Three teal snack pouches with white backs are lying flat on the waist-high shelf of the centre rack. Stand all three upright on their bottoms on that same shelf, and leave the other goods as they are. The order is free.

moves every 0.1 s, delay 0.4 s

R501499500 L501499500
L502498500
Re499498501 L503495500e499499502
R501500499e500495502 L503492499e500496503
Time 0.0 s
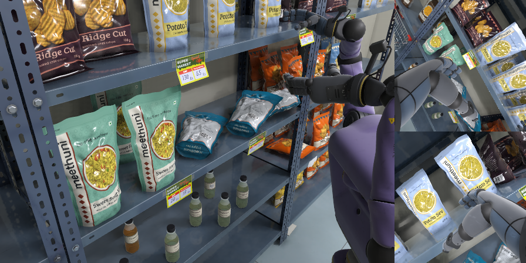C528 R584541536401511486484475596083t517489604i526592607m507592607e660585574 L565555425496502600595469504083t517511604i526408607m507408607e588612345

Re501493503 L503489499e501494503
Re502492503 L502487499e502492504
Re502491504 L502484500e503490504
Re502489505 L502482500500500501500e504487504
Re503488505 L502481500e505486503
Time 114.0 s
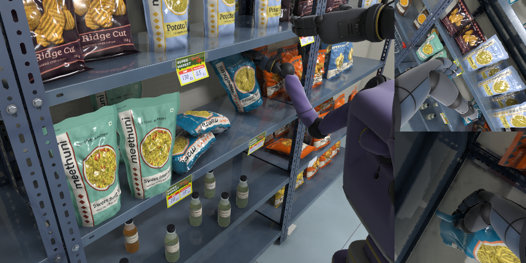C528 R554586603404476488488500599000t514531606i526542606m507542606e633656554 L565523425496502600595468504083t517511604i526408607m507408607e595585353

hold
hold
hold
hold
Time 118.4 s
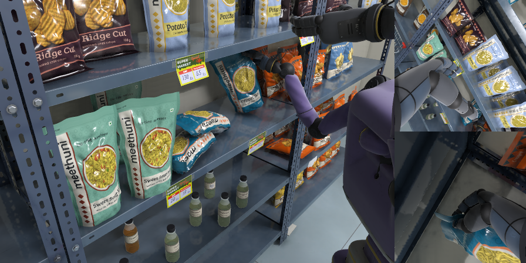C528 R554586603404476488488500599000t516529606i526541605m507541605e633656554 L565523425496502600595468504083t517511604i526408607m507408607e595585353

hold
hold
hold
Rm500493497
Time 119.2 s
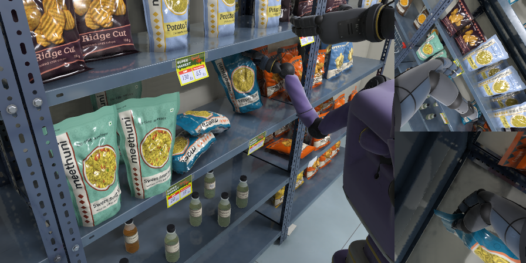C528 R554586603404476488488500599000t517527607i526540604m507540604e633656554 L565523425496502600595468504083t517511604i526408607m507408607e595585353

hold
hold
hold
hold
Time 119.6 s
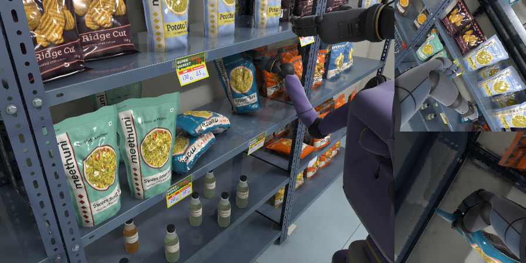C528 R554586603404476488488500599000t517527607i526541605m507541605e633656554 L565523425496502600595468504083t517511604i526408607m507408607e595585353

hold
hold
hold
hold
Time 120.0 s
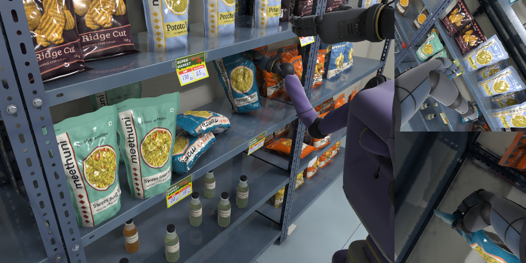C528 R554586603404476488488500599000t517527607i526540605m507540605e633656554 L565523425496502600595468504083t517511604i526408607m507408607e595585353

hold
hold
hold
hold
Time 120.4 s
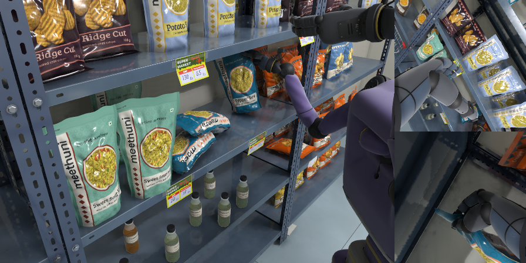C528 R554586603404476488488500599000t517527607i526540605m507540605e633656554 L565523425496502600595468504083t517511604i526408607m507408607e595585353

hold
hold
hold
hold
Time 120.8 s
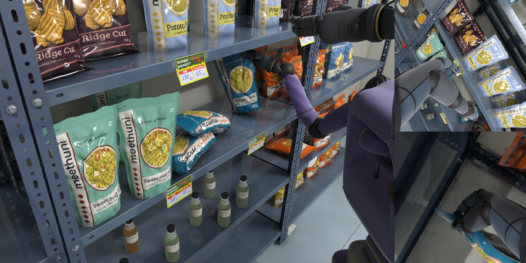C528 R554586603404476488488500599000t517527607i526540604m507540604e633656554 L565523425496502600595468504083t517511604i526408607m507408607e595585353

hold
hold
hold
hold
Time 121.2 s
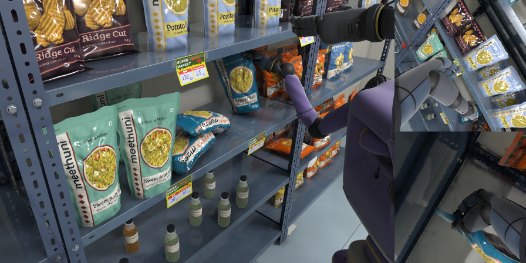C528 R554586603404476488488500599000t517527607i526540604m507540604e633656554 L565523425496502600595468504083t517511604i526408607m507408607e595585353

hold
hold
hold
hold
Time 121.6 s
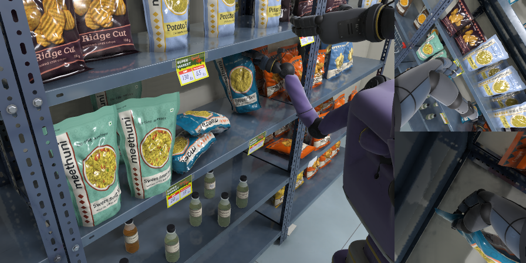C528 R554586603404476488488500599000t517527607i526540604m507540604e633656554 L565523425496502600595468504083t517511604i526408607m507408607e595585353

hold
hold
hold
hold
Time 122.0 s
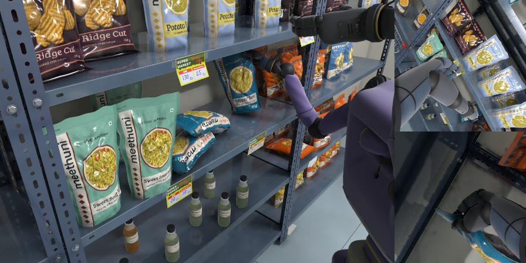C528 R554586603404476488488500599000t517527607i526540604m507540604e633656554 L565523425496502600595468504083t517511604i526408607m507408607e595585353

hold
hold
hold
hold
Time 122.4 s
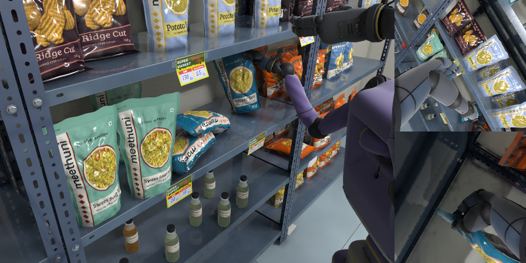C528 R554586603404476488488500599000t517527607i526540604m507540604e633656554 L565523425496502600595468504083t517511604i526408607m507408607e595585353

hold
hold
hold
hold
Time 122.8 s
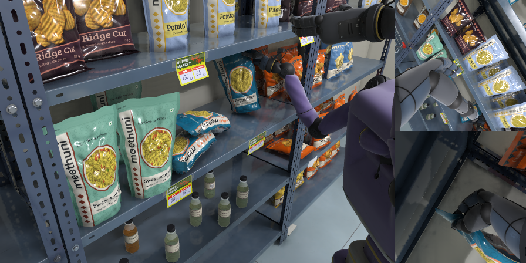C528 R554586603404476488488500599000t517527607i526540604m507540604e633656554 L565523425496502600595468504083t517511604i526408607m507408607e595585353

hold
hold
hold
hold
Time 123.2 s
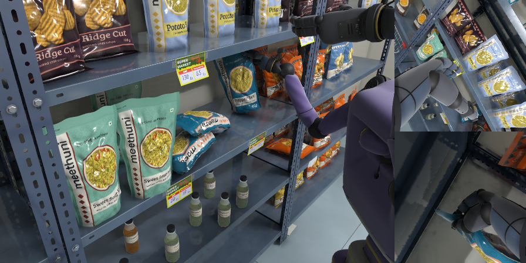C528 R554586603404476488488500599000t517527607i526540604m507540604e633656554 L565523425496502600595468504083t517511604i526408607m507408607e595585353

hold
hold
hold
hold
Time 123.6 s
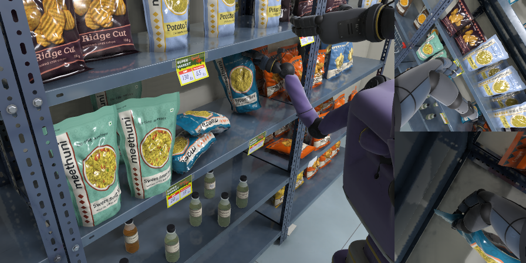C528 R554586603404476488488500599000t517527607i526540605m507540605e633656554 L565523425496502600595468504083t517511604i526408607m507408607e595585353

hold
hold
hold
hold
